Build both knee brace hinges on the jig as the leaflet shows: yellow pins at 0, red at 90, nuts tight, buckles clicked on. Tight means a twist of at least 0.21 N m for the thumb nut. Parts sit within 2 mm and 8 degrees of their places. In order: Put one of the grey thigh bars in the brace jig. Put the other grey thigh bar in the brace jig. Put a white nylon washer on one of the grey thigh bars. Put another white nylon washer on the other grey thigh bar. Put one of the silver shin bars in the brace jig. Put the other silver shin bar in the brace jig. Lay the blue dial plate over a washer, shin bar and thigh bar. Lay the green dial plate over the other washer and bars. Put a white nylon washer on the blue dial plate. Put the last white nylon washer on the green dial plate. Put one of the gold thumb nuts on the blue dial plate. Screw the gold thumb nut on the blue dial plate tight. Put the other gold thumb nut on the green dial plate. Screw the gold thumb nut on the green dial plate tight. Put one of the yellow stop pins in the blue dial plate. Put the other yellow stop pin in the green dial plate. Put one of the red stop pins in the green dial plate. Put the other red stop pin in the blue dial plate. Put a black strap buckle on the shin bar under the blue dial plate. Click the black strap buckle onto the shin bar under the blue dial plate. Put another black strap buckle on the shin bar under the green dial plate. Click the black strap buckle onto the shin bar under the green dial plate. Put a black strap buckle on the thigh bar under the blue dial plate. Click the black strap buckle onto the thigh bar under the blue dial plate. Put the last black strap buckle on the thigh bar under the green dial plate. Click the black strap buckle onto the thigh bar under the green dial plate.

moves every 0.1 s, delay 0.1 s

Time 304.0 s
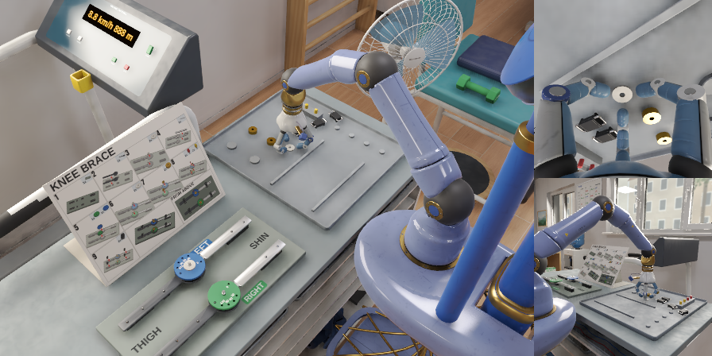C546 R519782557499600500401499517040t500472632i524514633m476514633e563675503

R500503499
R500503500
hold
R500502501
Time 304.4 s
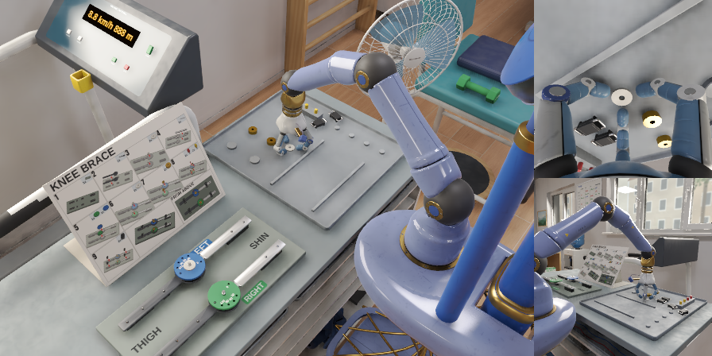C546 R519784556499600500401499517040t500472632i524514633m476514633e562676503

R500502500
R500500500
Ri500501500
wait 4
Rt500501500i499499500m501500500
Rt500505500i496497500m504498500
hold
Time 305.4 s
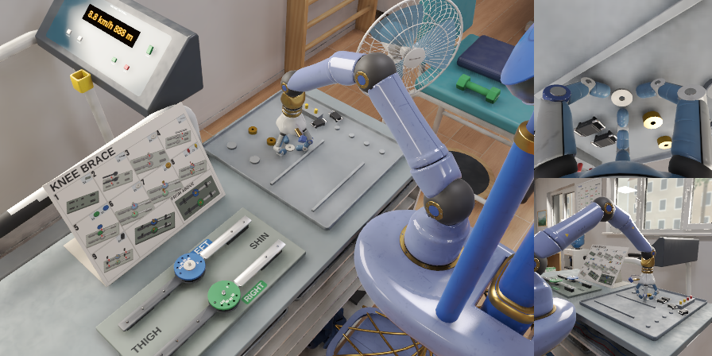C546 R519784557499600500401499517040t500472632i524514632m476514632e562676504

R500501500t500504500i496498500m504498500
Rt500503500i496498500m504498500
R500501500i496498500m504498500
Rt500502500i496498500m504498500
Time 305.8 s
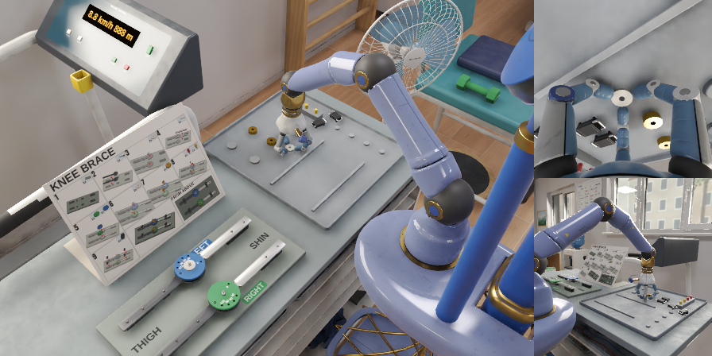C546 R519784557499600500401499517029t500478632i519511632m480511632e562676504

Rt500503501i496498501m504498501
Rt500499500i500500501m500500501
Rt500501499i497499498m502498498
Rt500502498i496498497m504498497
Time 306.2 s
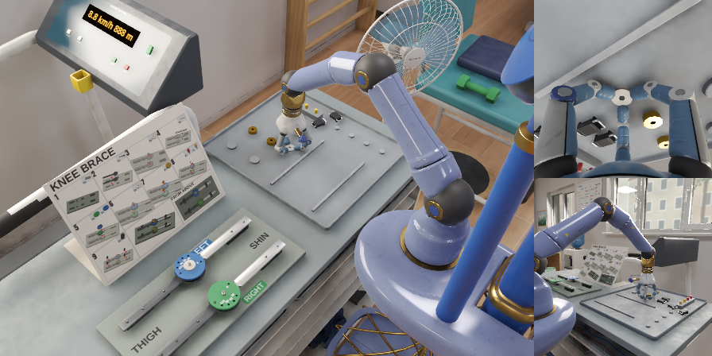C546 R519784557499600500401499517024t500479633i517510633m483510633e562676504

hold
Rt500503499i496497498m505497498
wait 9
R500499500
R500498500
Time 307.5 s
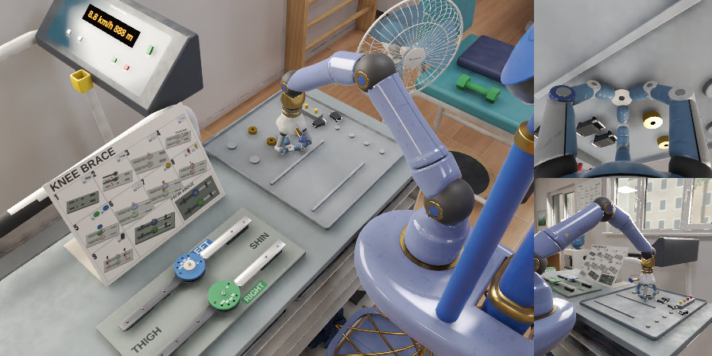C546 R519784557499600500401499517023t500479632i516509632m483510632e562676504

R500496500
R500495499
R500494499
R500493500
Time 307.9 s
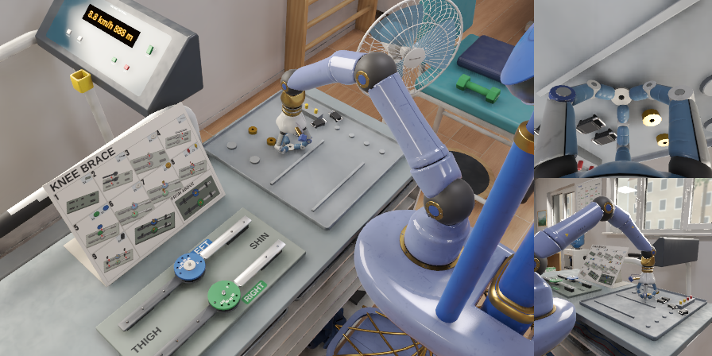C546 R518783556499600500401499517023t500479632i516509632m483510632e562676503

R500493501
R501493501
R501494500
R500495500
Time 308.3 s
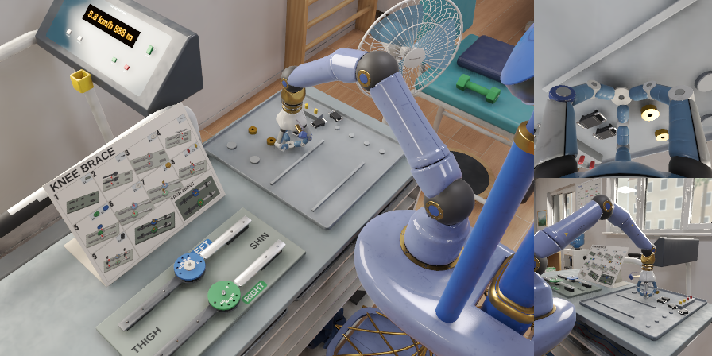C546 R519780557499600500401499517023t500479632i516509632m483510632e563674502

hold
R500499500
hold
Rt500504498m504496497
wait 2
R499499496
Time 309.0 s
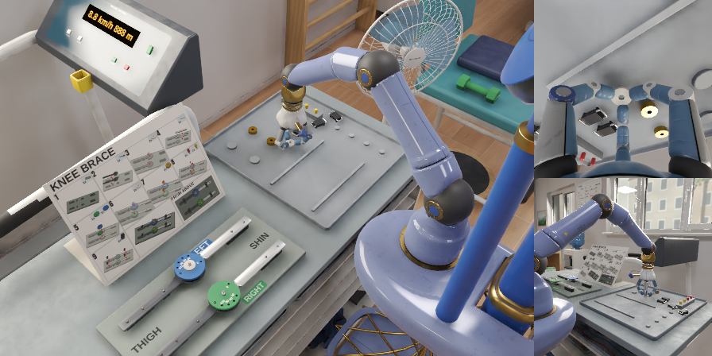C546 R519779557499600500401499517023t500479632i516509632m483510632e563674502

R498497490
R497496484500501500500
R495495479
R494494474500502500500
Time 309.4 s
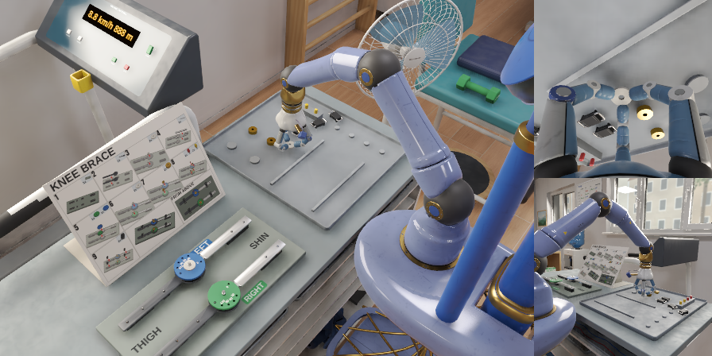C546 R518778553499600500402499518023t500479632i516509632m483510632e563672500

R493493470
R493493468499502500500
R493492468499502500500
R493492467500502500500
